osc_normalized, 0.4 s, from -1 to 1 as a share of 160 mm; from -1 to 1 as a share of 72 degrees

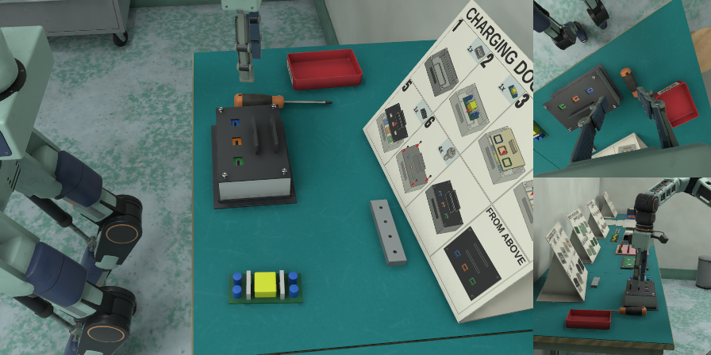R 474 94 136, 4 -1 -100, 25 97 0, 65. Base. Camera 435 -707 687, 6 67 -74, 100 -8 0

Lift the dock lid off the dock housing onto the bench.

[0.035, -0.282, 0.012, 0.011, 0.020, -0.422, 0.06, 0.000, 0.000, 0.000]
